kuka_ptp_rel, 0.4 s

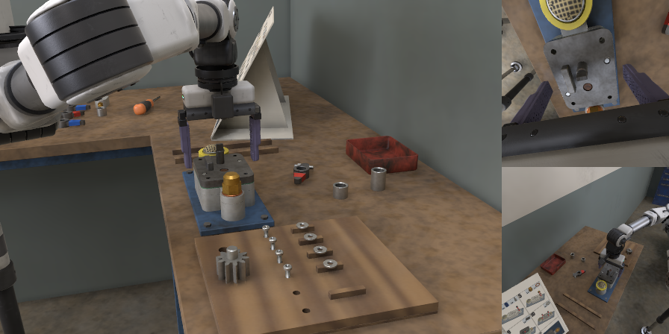R joints 73 108 -76 139 -68 86 -22, 541 4 81, 0 0 -100, 100 -1 0, 102. Torso joints 480. Base. Camera 400 -822 383, 21 91 -36, 97 -24 -3

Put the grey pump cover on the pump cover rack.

PTP_REL {A1 -0.14, A2 -0.20, A3 -0.66, A4 0.19, A5 -0.62, A6 -0.32, A7 0.16}
